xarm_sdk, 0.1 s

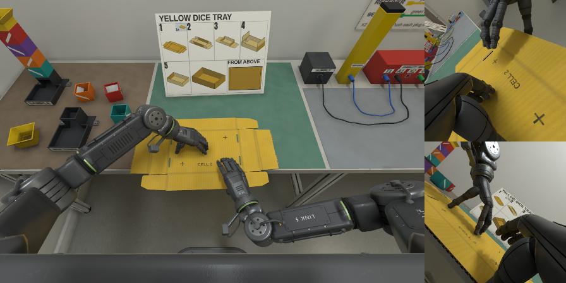R 374 -38 821, 60 23 -76, 71 28 65, 81, tips 12 -11 103, 17 89 104, 3 90 105, -10 90 102, -24 88 86. L 469 73 814, 0 -1 -100, -2 100 -1, 81, tips 13 11 103, 18 -89 104, 3 -88 105, -11 -90 102, -24 -88 86. Base. Head 0 57. Camera 121 0 1425, 54 0 -84, 0 -100 0
right.set_servo_cartesian([373.9, -37.7, 821.2, 139.7, 0.1, 111.2])
right.set_gripper_position(850)
right.move_thumb(12.3, -10.8, 103.0)
right.move_index(17.4, 89.1, 104.0)
right.move_middle(3.4, 89.6, 104.9)
right.move_ring(-10.5, 89.9, 102.1)
right.move_little(-23.6, 87.9, 85.7)
left.set_servo_cartesian([469.4, 73.4, 814.2, -179.6, 0.1, -179.0])
left.set_gripper_position(850)
left.move_thumb(12.8, 10.6, 103.2)
left.move_index(17.7, -89.1, 104.2)
left.move_middle(3.3, -88.1, 105.1)
left.move_ring(-10.6, -90.1, 102.1)
left.move_little(-23.7, -87.9, 85.7)
base.move(0.0, 0.0, 0.0)
head.move(0.0, 57.4)

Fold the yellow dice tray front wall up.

right.set_servo_cartesian([375.0, -38.0, 819.7, 139.7, 0.1, 111.2])
right.move_thumb(12.2, -10.3, 103.5)
right.move_index(17.1, 89.6, 104.0)
right.move_middle(3.4, 89.5, 104.9)
right.move_ring(-10.6, 90.2, 101.6)
right.move_little(-23.8, 88.5, 85.6)
left.set_servo_cartesian([468.5, 73.1, 809.1, -180.4, -0.1, -179.0])
left.move_thumb(12.8, 10.8, 103.4)
left.move_middle(3.7, -90.3, 105.3)
head.move(0.0, 57.3)
